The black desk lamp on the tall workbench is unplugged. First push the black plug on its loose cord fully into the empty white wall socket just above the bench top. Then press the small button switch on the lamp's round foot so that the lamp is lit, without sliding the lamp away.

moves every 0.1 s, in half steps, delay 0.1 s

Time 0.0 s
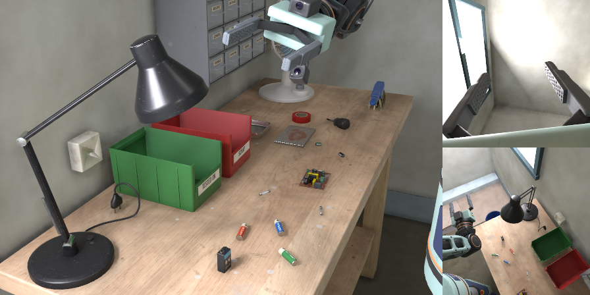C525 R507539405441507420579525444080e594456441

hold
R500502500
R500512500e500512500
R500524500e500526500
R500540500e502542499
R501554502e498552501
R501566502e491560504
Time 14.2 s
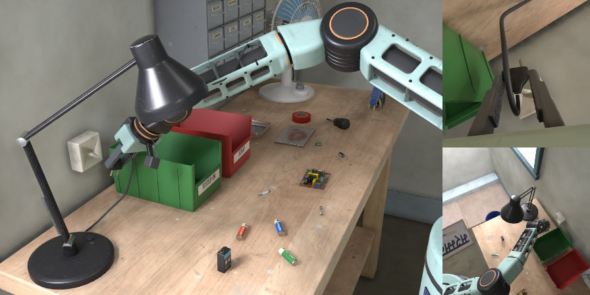C525 R433629506435573522439467428032e561555494

R508464514431562541500e528466502
R508470511428564538500e521476502
R508476511426566534500e520490510
R509482509425568533500e517502517
R505484504424568531500e517512523
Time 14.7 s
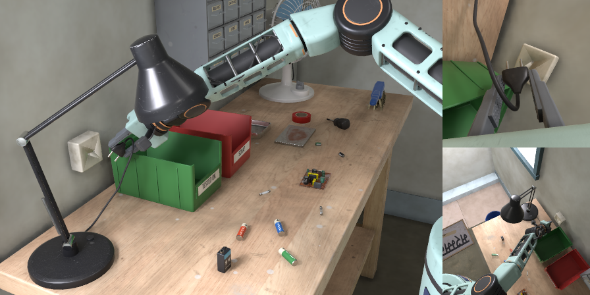C525 R434622509424562521435426481032e567548494

R504488502422568529500e516522528
R503492500421566528500e514532532
R502494499421566528500
R500496497421564528500
R498500497421564531500
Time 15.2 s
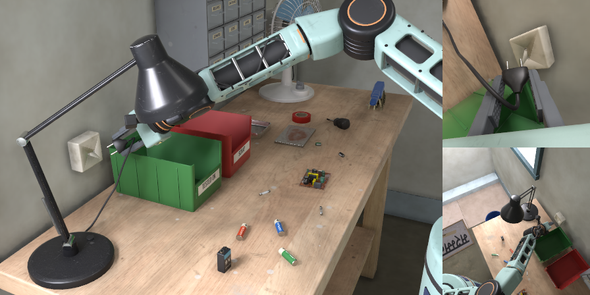C525 R435620509423558525458424549032e570552500

R494502495421564531500
R492502496422564532500e502560530
R488504497422564532500
R486506501426564534500
R481508504433560534500
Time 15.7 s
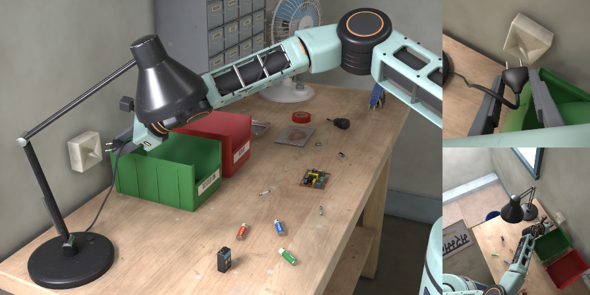C525 R434620508422557528502458591032e571562505

R478510507445556533500
R478512511461548528500
R482512513477538522500
R488508511489524515500
hold
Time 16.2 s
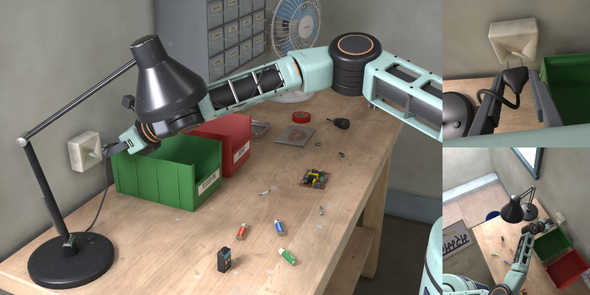C525 R430622510423552537541497591032e567574507

hold
hold
hold
R497506500
R493514500e492518499
R487522502498502501500
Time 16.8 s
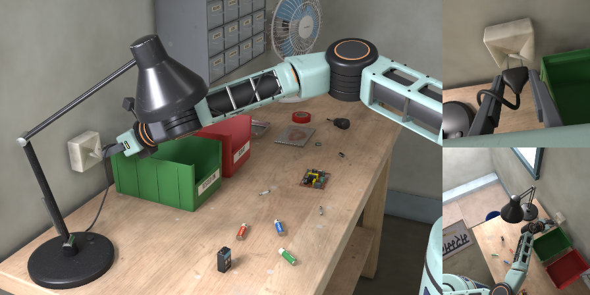C525 R429623511423550540546500589032e566576507

R482524506
R480520507
R479514508
R479506508
R480500510
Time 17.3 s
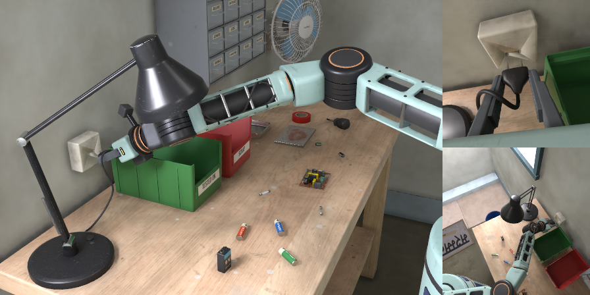C525 R425627511423550540547501588032e563580505

R483500510
R484498509
R485500506
R488498507
hold
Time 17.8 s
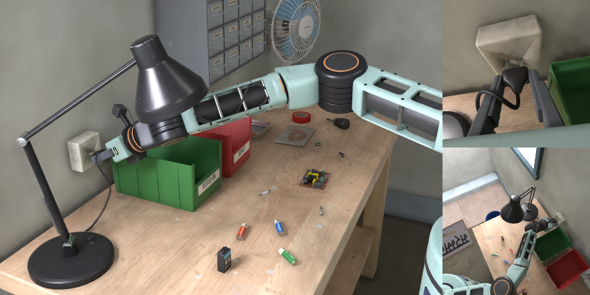C525 R422627513423550540547501588032e560581503

R495500504
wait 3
R497500502
R491500504
R488500507
R484500509
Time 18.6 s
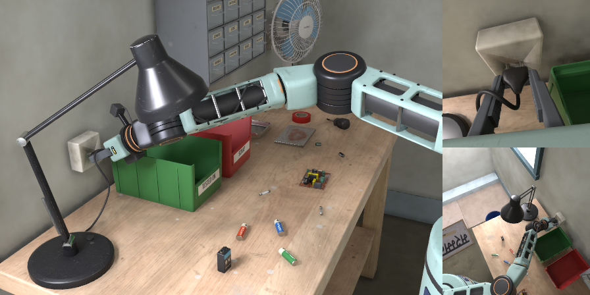C525 R421627514423550540547501588032e559582502

R483500510
R483500510
R481500511
R477500512
R475500513
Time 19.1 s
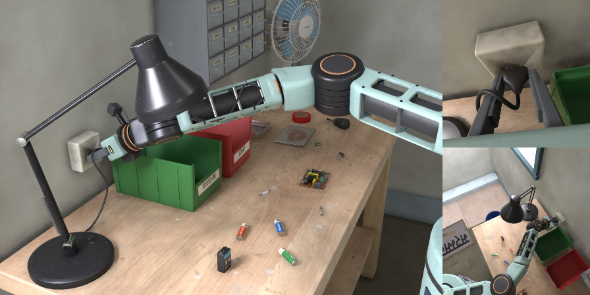C525 R419627515423550540547501588032e558582501

hold
hold
hold
R484500509
R494500505
R502500499
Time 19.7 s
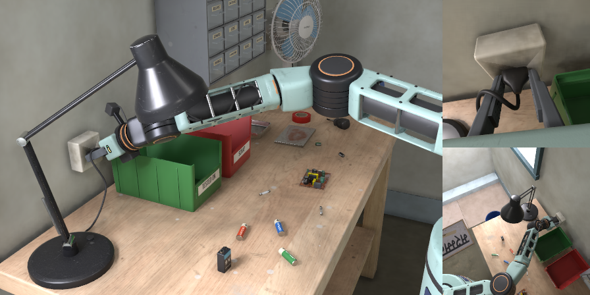C525 R418627515424550540547501588031e557582500

R504500499
hold
R503500498
hold
hold
R500498500500500500500
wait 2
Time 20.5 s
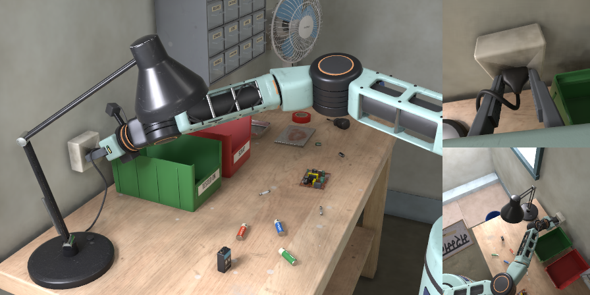C525 R418627515423550541547501588032e557582501

hold
R503498500500500500514
R503498500500500500510
hold
hold
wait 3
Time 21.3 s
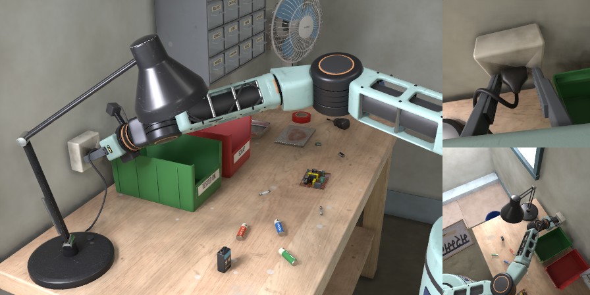C525 R418627515423550541547501588042e557582501

hold
R510500493
R522500486
R541500478
R552500472
R555500470
R550498473
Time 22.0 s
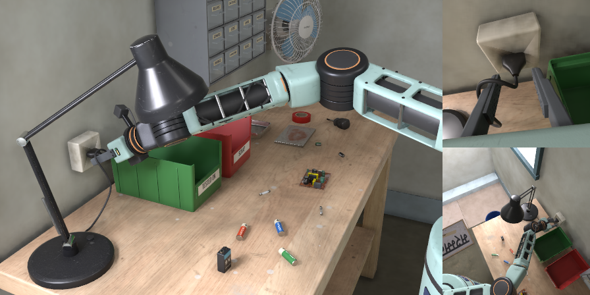C525 R424627512423550541547501588042e561580504

R534498482
hold
hold
hold
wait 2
R510508483498498497460
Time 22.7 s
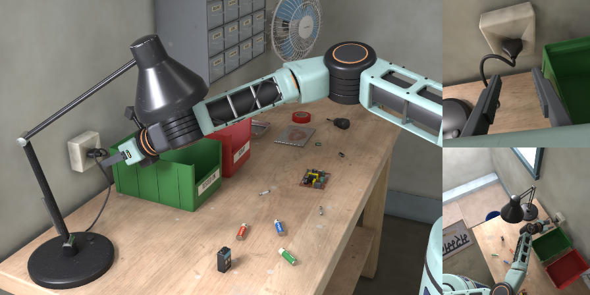C525 R430627509423550541547501588042e566577507

R516518464496498495460e501502502
R518530437496498491460e491504494
R510538419495498486500e475508483
R499546407493500483500
R488548402493500483470
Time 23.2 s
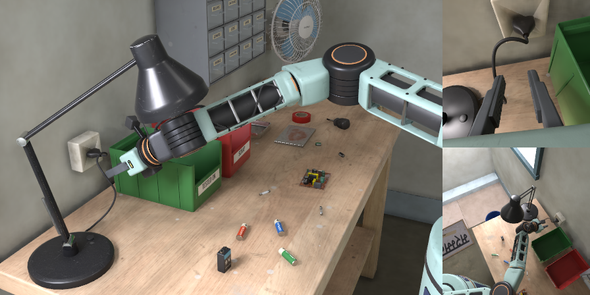C525 R432632500426555539546501589018e565578506

R479550404491500481500
R472550407491500481500
R466550413491500481500
R463552416491500481500e437530437
R465552424491500481500e441538439
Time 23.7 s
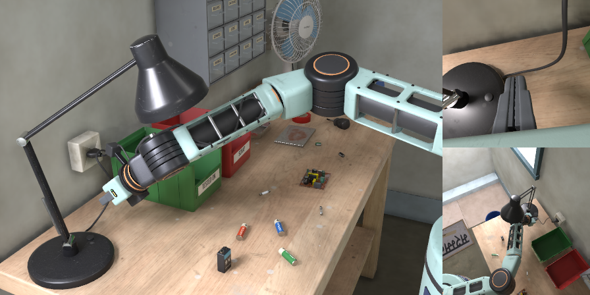C525 R427642481433565535546500589000e554580497

R469548434490500483500e449534443
R476538451492500486500e463528456
R484528467495500489500
R491518481
hold
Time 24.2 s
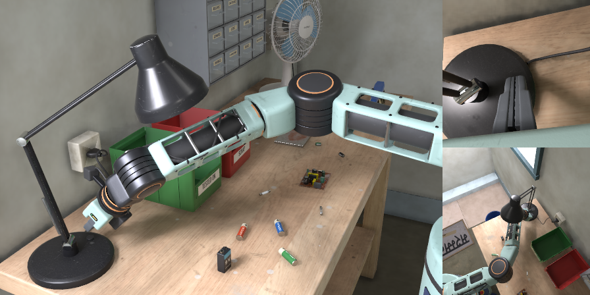C525 R422650470440574531546500589000e544586486

hold
hold
R500498500
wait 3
R500496500
hold
hold
R500500500
